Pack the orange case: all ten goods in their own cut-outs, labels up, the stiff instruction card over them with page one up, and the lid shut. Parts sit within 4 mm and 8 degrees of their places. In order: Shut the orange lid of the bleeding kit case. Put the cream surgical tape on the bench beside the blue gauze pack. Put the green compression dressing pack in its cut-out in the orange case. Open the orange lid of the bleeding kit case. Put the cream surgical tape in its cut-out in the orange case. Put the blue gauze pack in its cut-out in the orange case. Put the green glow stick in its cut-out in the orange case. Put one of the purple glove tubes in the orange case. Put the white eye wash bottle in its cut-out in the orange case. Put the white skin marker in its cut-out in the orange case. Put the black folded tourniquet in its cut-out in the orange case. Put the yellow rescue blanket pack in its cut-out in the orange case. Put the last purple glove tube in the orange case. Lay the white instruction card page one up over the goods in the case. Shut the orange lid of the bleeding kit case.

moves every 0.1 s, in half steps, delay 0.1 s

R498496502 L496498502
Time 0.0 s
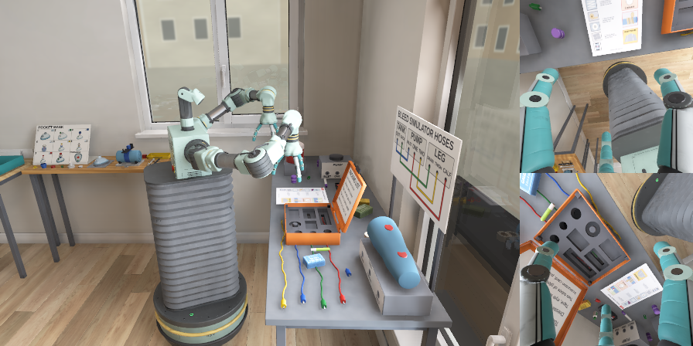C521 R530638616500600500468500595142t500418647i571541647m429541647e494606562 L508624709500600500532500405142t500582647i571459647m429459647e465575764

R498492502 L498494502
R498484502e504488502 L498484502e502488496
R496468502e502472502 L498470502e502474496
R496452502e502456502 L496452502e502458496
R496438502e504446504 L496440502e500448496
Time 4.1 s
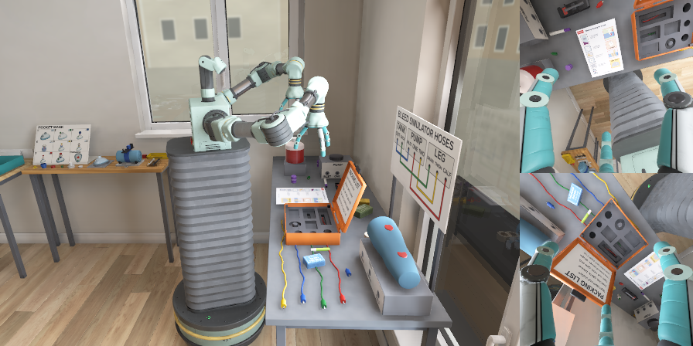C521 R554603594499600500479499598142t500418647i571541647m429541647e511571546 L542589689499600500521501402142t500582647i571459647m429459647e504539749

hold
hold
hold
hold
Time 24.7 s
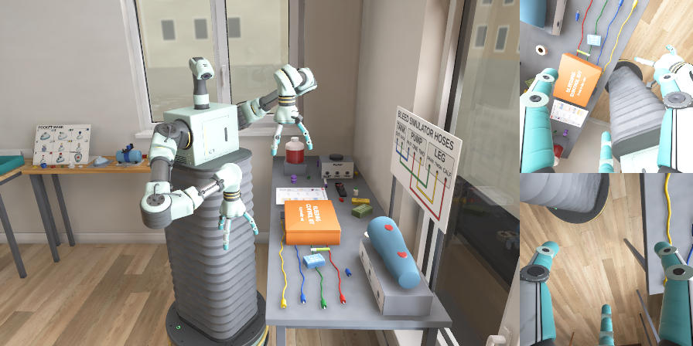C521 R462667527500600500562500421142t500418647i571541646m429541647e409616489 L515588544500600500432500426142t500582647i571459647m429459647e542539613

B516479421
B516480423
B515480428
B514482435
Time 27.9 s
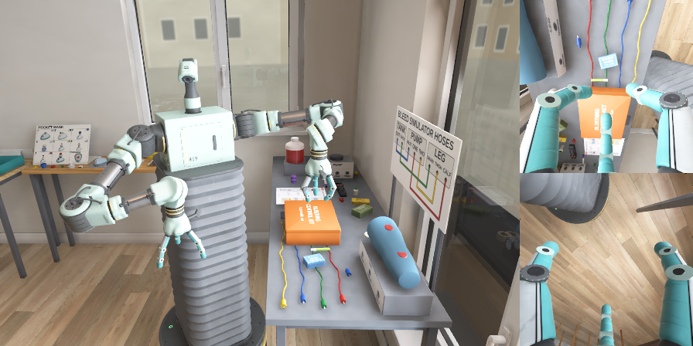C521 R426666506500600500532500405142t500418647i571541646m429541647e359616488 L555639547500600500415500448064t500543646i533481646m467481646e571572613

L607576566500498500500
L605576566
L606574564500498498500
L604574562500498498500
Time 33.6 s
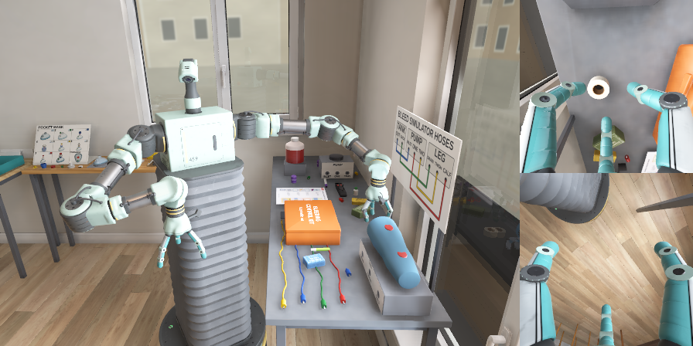C521 R426666506500600500532500405142t500418647i571541646m429541647e359616488 L619680587500600500407500463069t500543647i537479647m463479647e571591630

L520496522500524500500
L511496513500516500500
hold
hold
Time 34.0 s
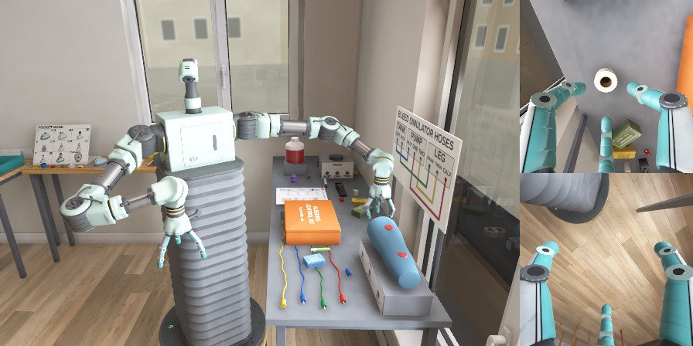C521 R426666506500600500532500405142t500418647i571541646m429541647e359616488 L623680591500600500403500477069t500543647i537479647m463479647e571592629

hold
hold
L498514502
L498532502
L498552504
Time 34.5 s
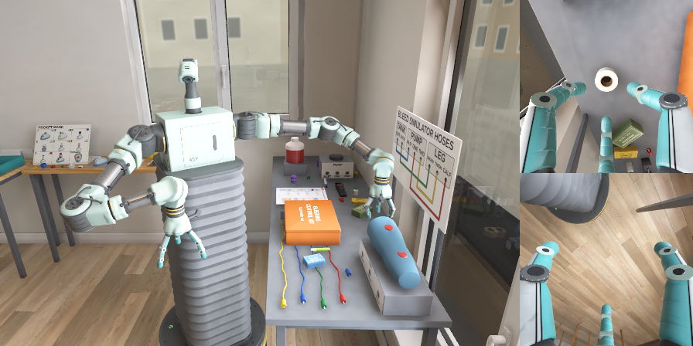C521 R426666506500600500532500405142t500418647i571541646m429541647e359616488 L623682591499600500403500477069t500543647i537479647m463479647e571593628

L498562502
L496566502
L496564500
L496554500
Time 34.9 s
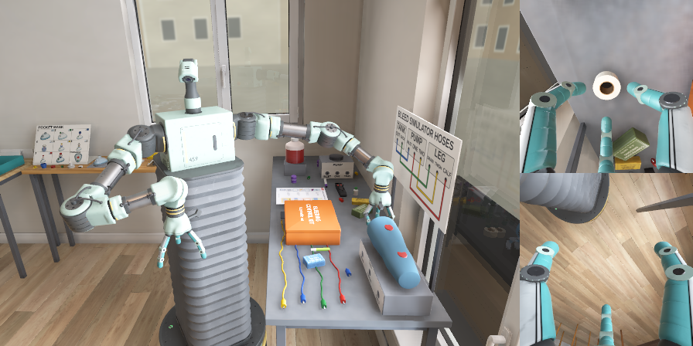C521 R426666506500600500532500405142t500418647i571541646m429541647e359616488 L623692591499600500403499477069t500543647i537479647m463479647e570600623

L496542500
L496524502
hold
hold
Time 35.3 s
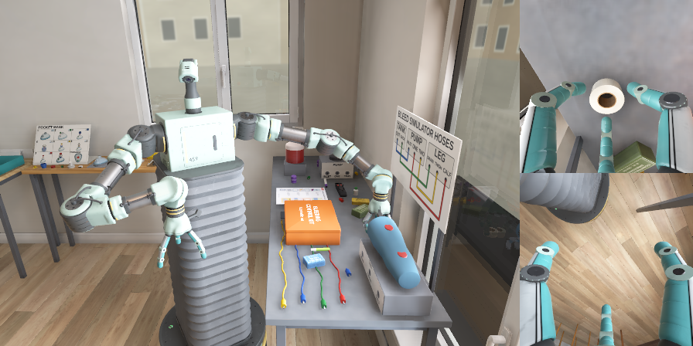C521 R426666506500600500532500405142t500418647i571541646m429541647e359616488 L623700591499600500403499477069t500543647i537479647m463479647e569605620

hold
Lt500496500i496502500m504502500
Lt500495500i495503500m505502500
Lt500495500m505502500
Lt500495500i495503500m505503500
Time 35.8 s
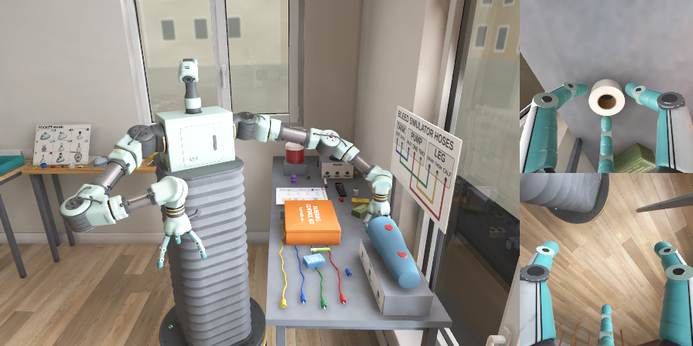C521 R426666506500600500532500405142t500418647i571541646m429541647e359616488 L623700591500600500403500477061t500539647i533481647m466481647e569605619

Lt500495500i495503500m505503500
Lt500495500i495503500m505503500
Lt500495500i495503500m505503500
Lt500495500i495503500m505503500
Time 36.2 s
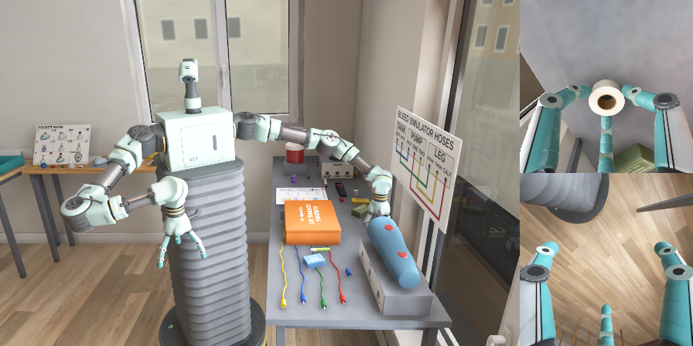C521 R426666506500600500532500405142t500418647i571541646m429541647e359616488 L623700591500600500403500477049t500533647i528484647m472484647e569605619

Lt500500499i499500500m505503500
Lt500497499i496502498m504502498
Lt500493498i492505497m508504497
Lt500491498i489507496m509505496
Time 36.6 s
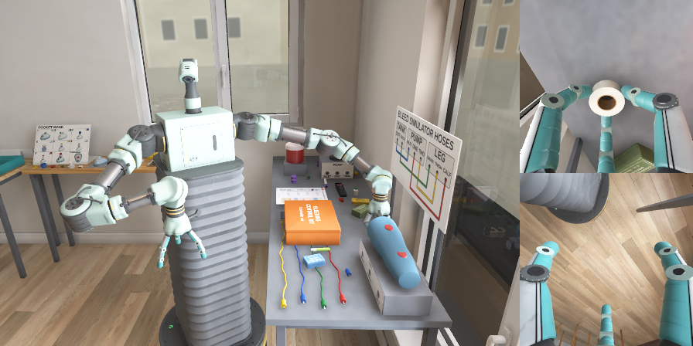C521 R426666506500600500532500405142t500418647i571541646m429541647e359616488 L623700591500600500403500477047t500532647i527485647m474485647e569605620

hold
Lm509506497
hold
L494482497
L487460490
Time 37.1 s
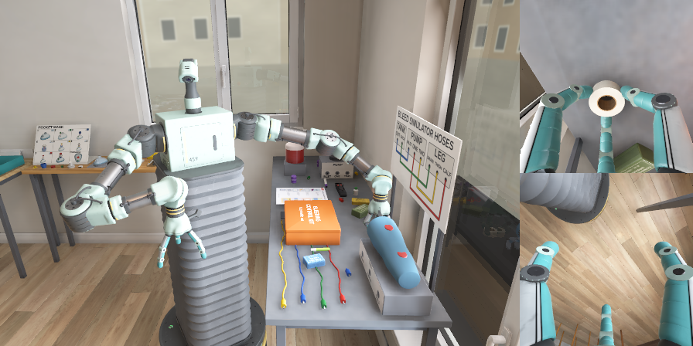C521 R426666506500600500532500405142t500418647i571541646m429541647e359616488 L623699591500600500403500477046t500532647i527485647m474485647e569605620

L470436479
L445420466500498498500
L423414451
L408414437
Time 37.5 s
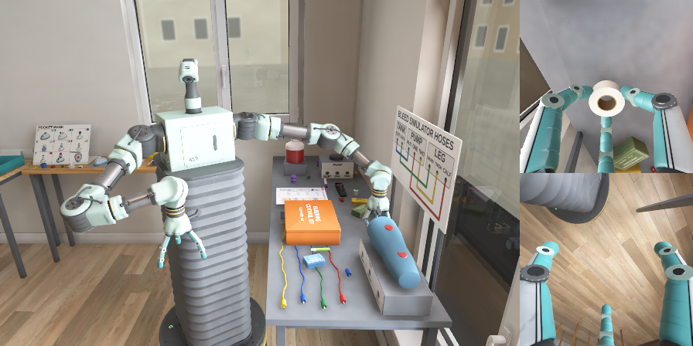C521 R426666506500600500532500405142t500418647i571541646m429541647e359616488 L616688586500600500403500476046t500532647i527485647m474485647e571594628

L399420430500498500500e504452517
L394430426
L390442425500496502500
L386454425
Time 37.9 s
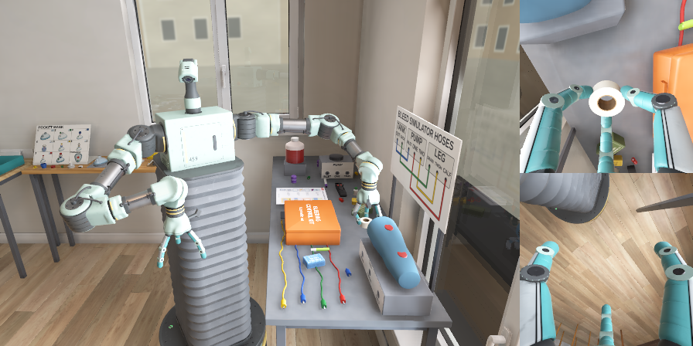C521 R426666506500600500532500405142t500418647i571541646m429541647e359616488 L600677573501600500403501475046t500532647i527485647m474485647e571587631

L382466424500496502500
L378478422
L376488422500496500500
L376498424
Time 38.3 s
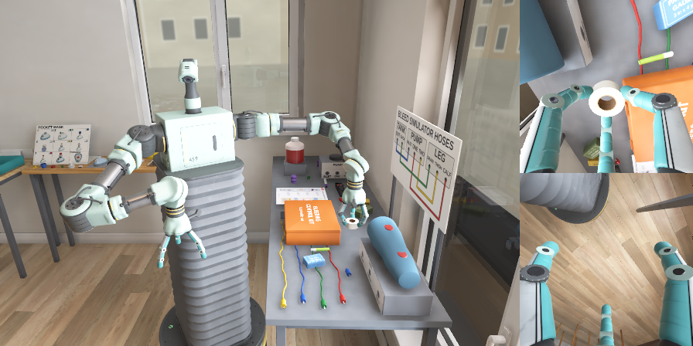C521 R426666506500600500532500405142t500418647i571541646m429541647e359616488 L583673562500600500404500473046t500532647i527485647m474485647e572586625

L376508424500496500500
L378516424
L377524426
L377532430500496502500e484526394
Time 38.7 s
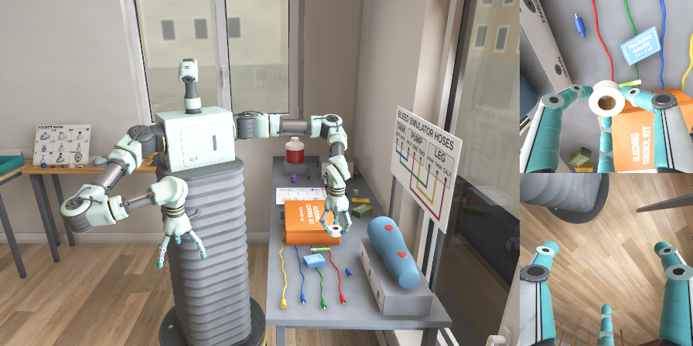C521 R426666506500600500532500405142t500418647i571541646m429541647e359616488 L561675547501600500404501471046t500532647i527485647m474485647e571588611

L379538432e478526391
L381544430e470534388
L385548431498498500500
L389556433498498500500
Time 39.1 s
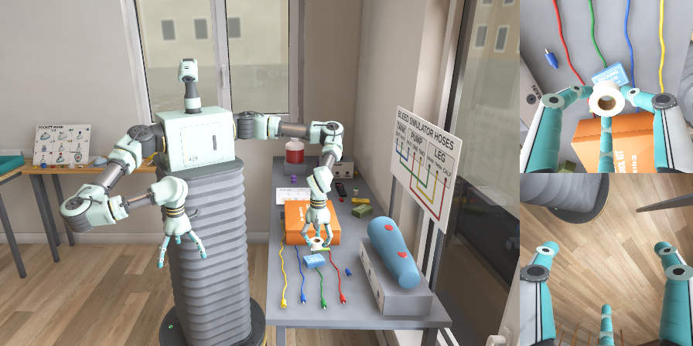C521 R426666506500600500532500405142t500418647i571541646m429541647e359616488 L543681537500600501405500470046t500532647i527485647m474485647e567593593

L394560436
L406566443498498500500
L428564456
L456558475500498500500
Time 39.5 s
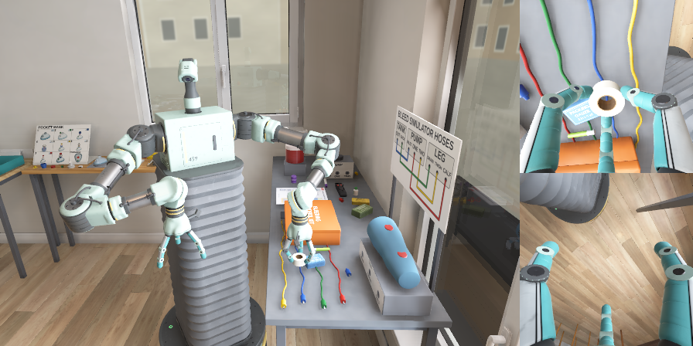C521 R426666506500600500532500405142t500418647i571541646m429541647e359616488 L527692526500600500405500469046t500532647i527485647m474485647e559603578

L481542490
L494524499
hold
hold
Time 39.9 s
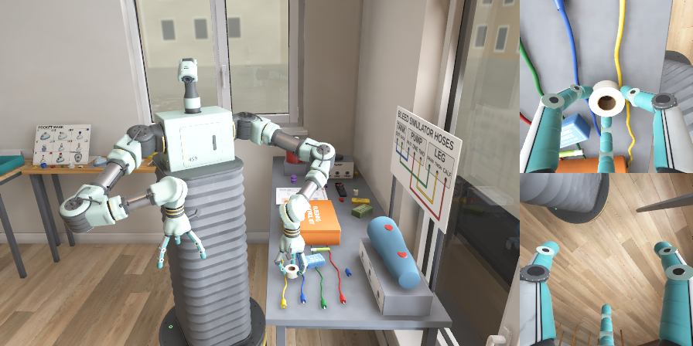C521 R426666506500600500532500405142t500418647i571541646m429541647e359616488 L523699523500600500405500468046t500532647i527485647m474485647e557607575

hold
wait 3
L502498502
hold
hold
